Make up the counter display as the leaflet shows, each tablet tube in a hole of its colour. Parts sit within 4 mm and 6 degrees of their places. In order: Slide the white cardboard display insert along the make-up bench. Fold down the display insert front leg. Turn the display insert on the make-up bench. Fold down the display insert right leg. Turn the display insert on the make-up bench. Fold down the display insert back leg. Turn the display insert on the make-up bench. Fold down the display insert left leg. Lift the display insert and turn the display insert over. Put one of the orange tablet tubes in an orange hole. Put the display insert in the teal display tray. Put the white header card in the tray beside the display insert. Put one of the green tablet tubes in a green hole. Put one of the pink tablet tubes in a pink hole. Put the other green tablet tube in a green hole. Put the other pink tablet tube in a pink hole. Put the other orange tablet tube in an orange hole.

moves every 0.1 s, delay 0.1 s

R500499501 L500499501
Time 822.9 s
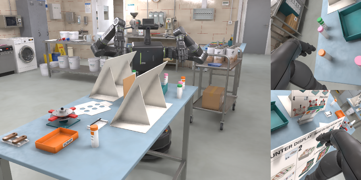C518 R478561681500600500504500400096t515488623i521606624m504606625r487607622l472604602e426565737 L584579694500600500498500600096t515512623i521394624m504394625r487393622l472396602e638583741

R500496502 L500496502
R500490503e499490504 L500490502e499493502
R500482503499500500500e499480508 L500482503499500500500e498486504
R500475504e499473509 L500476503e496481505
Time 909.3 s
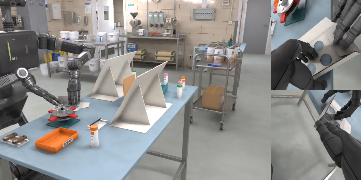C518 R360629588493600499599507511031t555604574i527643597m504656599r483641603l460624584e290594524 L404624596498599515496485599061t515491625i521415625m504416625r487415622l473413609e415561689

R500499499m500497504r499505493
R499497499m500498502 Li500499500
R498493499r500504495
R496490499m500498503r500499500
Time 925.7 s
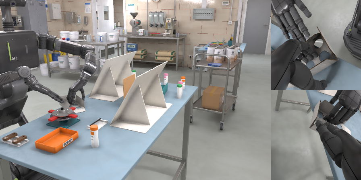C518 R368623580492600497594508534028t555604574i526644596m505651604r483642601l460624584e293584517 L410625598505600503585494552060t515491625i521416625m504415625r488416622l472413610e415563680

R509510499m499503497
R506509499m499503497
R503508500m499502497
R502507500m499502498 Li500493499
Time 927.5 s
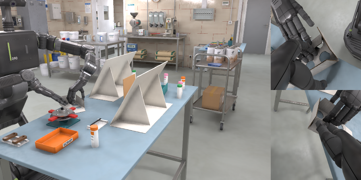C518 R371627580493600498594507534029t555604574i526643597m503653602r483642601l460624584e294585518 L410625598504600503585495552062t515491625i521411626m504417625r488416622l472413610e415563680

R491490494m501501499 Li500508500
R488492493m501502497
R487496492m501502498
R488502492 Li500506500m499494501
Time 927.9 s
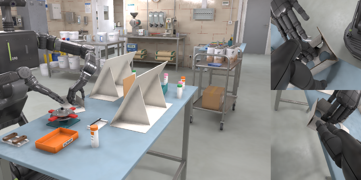C518 R368623577492600497594508534029t555604574i526643597m504652603r483642601l460624584e291582516 L410625598504600503585495552060t515491625i521415625m504416625r488416622l472413610e415563680

R487504491
R485502489r500499500
R487499491r500503496
R493499495
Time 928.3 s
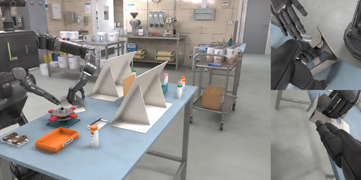C518 R362624574492600497594508534029t555604574i526643597m505653602r483641602l460624584e284580513 L410625598504600503585495552059t515491625i521417625m504416625r488416622l472413610e415563680

Li500504500
Lm499493501
hold
R500499500
hold
Lt500496500i500506500m500503501r500505500l500504500
L501506501m500504500
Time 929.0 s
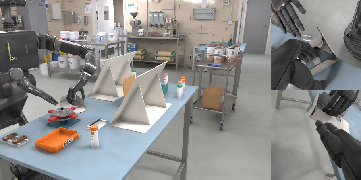C518 R360624573492600498594508534029t555604574i526643597m505653602r483642601l460624584e281579513 L410625598505600503585495552059t515491625i521416625m504416625r488416622l472413610e415563680

L501505501i500505500m500505500
Lt500501500i500501500m500501500l500502500
L502504503t500491499i499506500m500502500
Lt501480497i499511499m500505499
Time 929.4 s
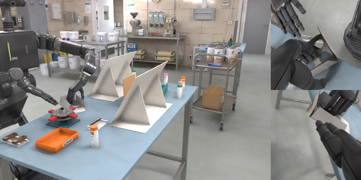C518 R360624572492600498594508534029t555604574i526643597m505653602r483642601l460624584e281579513 L409625597505600503585494552053t515487625i521418625m504419625r488421622l472418610e415563680

Lt502470493i499518498m500508499
Lt500505500i500502500m500501500
L501504502t499514502m500498501
Lt499521503i501492501m500496501
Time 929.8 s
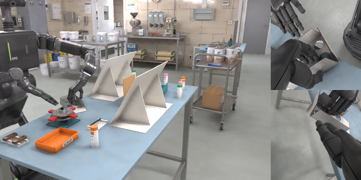C518 R360624572492600498594508534029t555604574i526643597m505653602r483642601l460624584e281579513 L410625598505600504585494552027t516468622i521428624m504425624r488421622l472419610e415563680

Lt500508501i501492501m500496501
Li501491501
Lt500498500i501490502
L499504501m499496502
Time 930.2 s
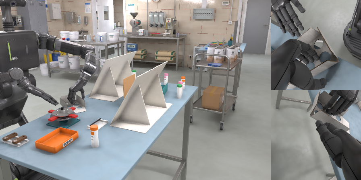C518 R360624572492600498594508534029t555604574i526643597m505653602r483642601l460624584e281579513 L410625598506600504585493552047t515486625i521426624m504423624r488421622l472419610e416563680

Li500490502
Rr500499500 Li500490501
Rr499503496
hold
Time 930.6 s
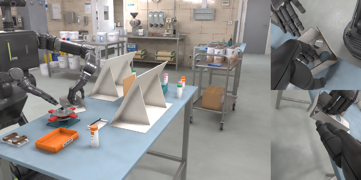C518 R360624572492600497594508534029t555604574i526643597m505653602r483641602l460624584e281579513 L410625598505600504585493552048t515485625i521423626m504421626r488421622l472419610e416563680

Li500490500
Rr500504495 L499504501t500497500i500501500m500502500r500503500l500501500
R496500498 L499498501t500491500i500509500m500509500r500508500l500507500
R492500496 L499489501t500488500i500513500m500513500r500512500l500510500
R486500494 L499477500501497499500t500488500i500514500m500513500r500512500l500510500
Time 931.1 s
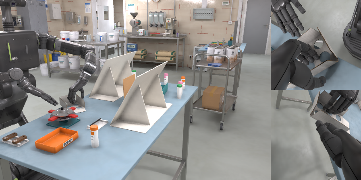C518 R359624572492600498594508534029t555604574i526643597m505653602r483642601l460624584e281579513 L410624598506600504585493552039t515480625i521427626m504426626r488425622l472422610e416563680

R482499493499499500500 L498468500500493499500t500489499i500508499m500511499r500511500l500510500
R480500491 L496470502501488499500t500495500i500505500r500505500
R480501491500499500500r500499500 L494476502501484499500t500496500m500504500r500504500l500505499
R481503491r499503496 L494484502501482499500t500501500i500501500m501500500l500504499
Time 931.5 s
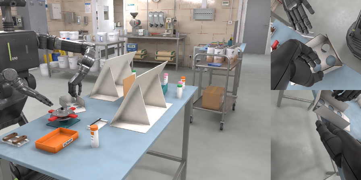C518 R353624568492600497593509535029t555604574i526643597m505653602r483642601l460624584e273575511 L409614598506600506578491562015t515469624i521438626m504439625r488437622l472434610e417558683

R481504491 L493491502501481499500t501494498i500505498m500502499e501490514
R481507492 L492496503501481500500t500498500i500501500m500501500
R482510493r500504495 L491498503501481500500t500499500
R484512494 L490499502500481500500
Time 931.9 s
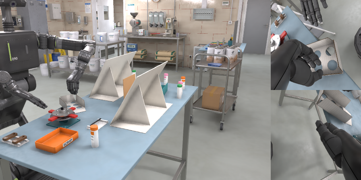C518 R345627565492600497593508535029t555604574i526643597m505653602r482642601l460624584e264571510 L407610599505599509560490580010t516466624i521441625m504440625r488439622l472437609e417554689

R486515495 L489499502500481500500i500499500
R488516496 L488499502500482500500
R490517496 L488499502501482500500
R492514497 L487500502501481500500e500494505
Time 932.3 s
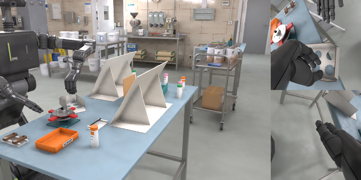C518 R340633563492600497593508535029t555604574i526643597m505653602r483642601l460624584e257568511 L402610600503599511537489592012t515467624i521440626m504440625r488439622l472437609e417553693

R494511498 L487500502500481500500
L487499502500481500500
R499502500r500499500 L488499502501481500500
Rr500503496 L488499502501481500500
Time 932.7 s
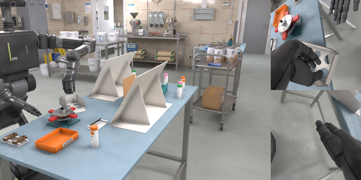C518 R338637562492600497593508535029t555604574i526643597m505653602r483642601l460624584e255568511 L397610600500599512512488599012t515467624i521440626m504440625r488439622l472437609e417552695

L489500502501481500500
L491500502500481500500
L492500502500481500500
L493499501501481500500
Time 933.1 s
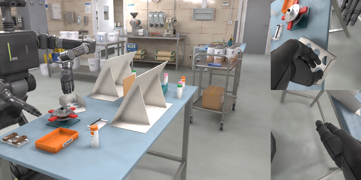C518 R338637562492600497593508535029t555604574i526643597m505653602r483642602l460624584e255568511 L393610601497599512486487598012t515467624i521440626m504440625r488439622l472437609e417553694

L495500501501482500500
L497502501501482500500e501502491
L499506501500482500500
R500499501 L500516501500484500500
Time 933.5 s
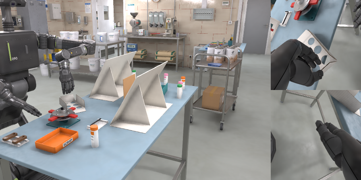C518 R338637562492600497593508535029t555604574i526643597m505653602r483642601l460624584e255568511 L391611601494599512461486591012t515467624i521440626m504440625r488439622l472437609e417555691

L500526502500488500500
L500527501501493500500
L500521500
L500512500
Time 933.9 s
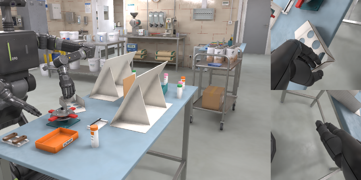C518 R338637562492600497593508535029t555604574i526643597m505653602r483642601l460624584e255568511 L391620601492599512448486584012t515467624i521440626m504440625r488439622l472437609e416560688

hold
hold
hold
Lt500496500i500506500m500505500r500505500l500504500
hold
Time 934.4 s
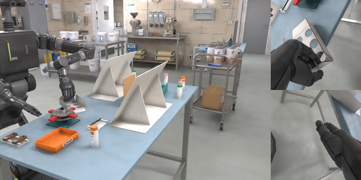C518 R338637562492600497593508535029t555604574i526643597m505653602r483642601l460624584e255568511 L391622601492599512448486585012t515467624i521440626m504440625r488439622l472437609e415562688

Lt500496500i500506500m500505500r500505500l500504500
Lt500496500i500506500m500505500r500505500l501504500
Lt500496500m500505500r500505500l501504500
Lt500496500r500505500l500504500
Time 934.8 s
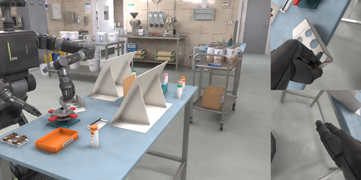C518 R338637562492600497593508535029t555604574i526643597m505653602r483642601l460624584e255568511 L391622601492599512448486585001t515463624i521446626m504446626r488445622l472442609e415562688

L500500501t501485494i499510496m500504498r500507500l500508500
Rr500499500 Lt504469484i498518491m501507495
Rr499503496 Lt506458473i498524486m501511492
Lt506460475m501510494r501507496
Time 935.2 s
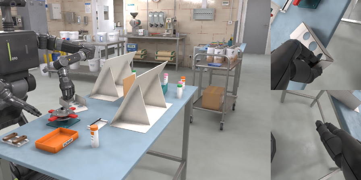C518 R338637562492600497593508535029t555604574i526643597m505653602r483640603l460624584e255568511 L391622601492599512448486585000t516459624i522448626m504449625r488451623l472450609e415562688

Li497527486m501511494r502509495
Lt505463477i497529485
Rr500503496 Lr501505497
Lt503463477i497530484r500503498
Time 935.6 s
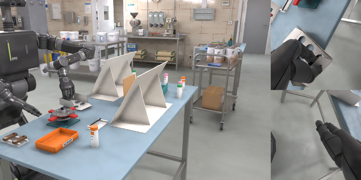C518 R338637562492600497593508535029t555604574i526643597m505653602r482642601l460624584e255568511 L391622601492599512449486585000t518457623i521446626m507449624r488454621l472451609e415562688

hold
L501499501499503500500
L502499501499507500500
L503499502500512500500
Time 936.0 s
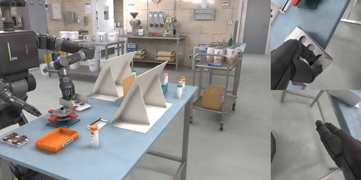C518 R338637562492600497593508535029t555604574i526643597m505653602r483642601l460624584e255568511 L391622601492599511451486586000t518458623i522446626m507449624r488453621l472451609e415562689

L504499502500516500500
L506499502500518500500e502488508
L506499502500518500500
L506499501500518500500
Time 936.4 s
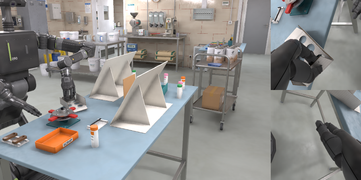C518 R338637562492600497593508535029t555604574i526643597m505653602r483642601l460624584e255568511 L393622602495599513470486595000t518458623i522446626m507449624r488453621l472451609e416559692

L507499501500518500500
L507499501500518500500
L508500501500518500500
L508500501500518500500t502463478m498511494r501504498
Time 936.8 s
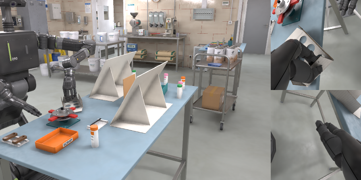C518 R338637562492600497593508535029t555604574i526643597m505653602r483642601l460624584e255568511 L396622602499599514495486599000t518458623i522446626m507449624r488453621l472451609e416556693

L508499501499518500500
L508498501499518500500
L509499501500518500500e501493497
L509499501500519500500
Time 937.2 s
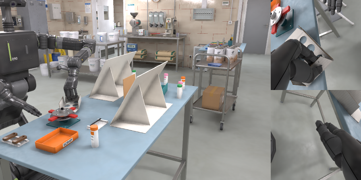C518 R338637562492600497593508535029t555604574i526643597m505653602r483642601l460624584e255568511 L399622602502599513520487597000t518458623i522446626m506449625r488453621l472451609e416553694

L509499501500519500500
L508500501500518500500
L508500501500518500500
L509499500500518500500
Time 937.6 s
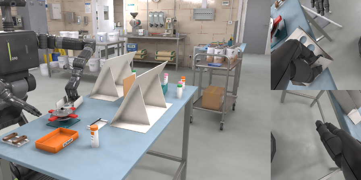C518 R338637562492600497593508535029t555604574i526643597m505653602r483642601l460624584e255568511 L402622602505599513543486589000t518458623i522446626m506449625r488454621l472451609e417552692

L509499500500518500500t501464477i496531483
L509500500500518500500
L509500499500519500500
L509500499500519500500
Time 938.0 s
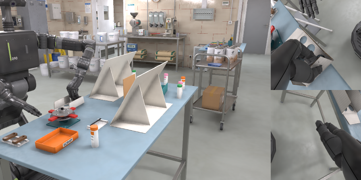C518 R338637562492600497593508535029t555604574i526643597m505653602r483642601l460624584e255568511 L406622602508599511564487575000t517458623i522446626m506450625r488453621l472451609e417554689

L508499498500518500500e501500485
L508500498500518499500
L508500497500518499500
L508500497500518500500
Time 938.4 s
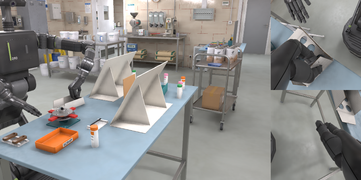C518 R338637562492600497593508535029t555604574i526643597m505653602r483642601l460624584e255568511 L410622601511599508581486557000t517458623i522446626m506450625r488453621l472451609e417555683

L508500497500518500500t500464478r501505497
L507500496499518500500
L507500496499517499500
L505500496500515499500
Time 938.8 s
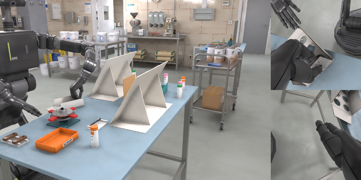C518 R338637562492600497593508535029t555604574i526643597m505653602r483642601l460624584e255568511 L412622599512599505593487535000t517458623i522446626m506450625r487454621l472451609e417556677

L504500497500511500500
L502500499500506500500
hold
hold
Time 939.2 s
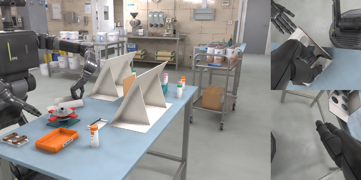C518 R338637562492600497593508535029t555604574i526643597m505653602r483642601l460624584e255568511 L414622597513599504597487522000t517458623i522446626m506450625r487454621l472451609e416557671

Lt499472485i497524488m499508495r501504498
Lt499490496i499509497m499503499r501501499
Lt500501500i500499500m500499500r500499500
Lt500501500r500498500l500498500
Lt500501500i500498500m501498500r500498500l500497500
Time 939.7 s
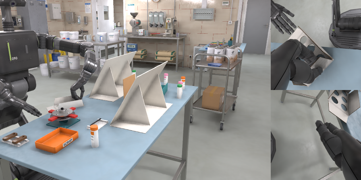C518 R338637562492600497593508535029t555604574i526643597m505653602r483642601l460624584e255568511 L414622597513599504597486522000t517460623i522445627m505448625r488453621l472451609e416557671

L500499501t500501500i500498500m501498500r500497500l500496500
Lt499505500i500493499m501493500r500493500l500493500
Lt498513500i500486499m500488500r500487500l500486500
Lt498518500i499485499m499483500r500483501l500481501
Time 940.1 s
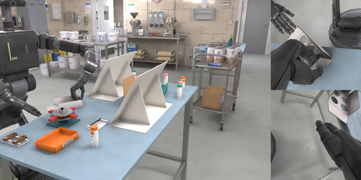C518 R338637562492600497593508535029t555604574i526643597m505653602r483642601l460624584e255568511 L414622598513599503597486522005t517463623i522441626m507444625r487448621l472445609e416557671

Lt499520501i499484500m498482501r500481501l498480501
Lt499516501i500487500m498483501r500481501l500484500
Lm499489500r500486500l501488499
Lt500504500
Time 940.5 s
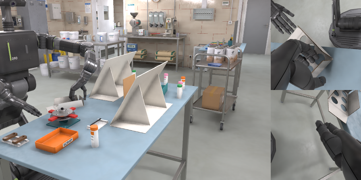C518 R338637562492600497593508535029t555604574i526643597m505653602r483642601l460624584e255568511 L414622598513599503597486522047t515484624i521422626m505423626r487425622l472423610e416557671

hold
Rr500499500
Rr500503496
hold
hold
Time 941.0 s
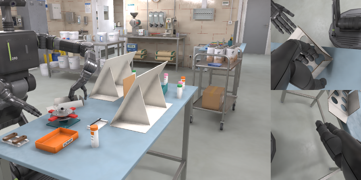C518 R338637562492600497593508535029t555604574i526643597m505653602r483641602l460624584e255568511 L414622597513599503597486522052t515487624i521420626m505419625r487420622l473418609e416557671

hold
L499499500500498500500
L498498499500496500500e501496501
L497498498500493499500
L496498497500490499500
